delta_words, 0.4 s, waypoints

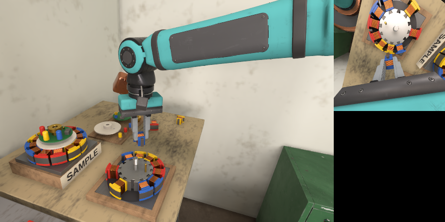R -58 300 481, 1 100 0, -92 1 -38, 20. Base. Camera 408, 3 42 91, 100 -6 0

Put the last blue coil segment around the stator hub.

R left 36 up 4 near 40 ccw 28 close 20 B500500500
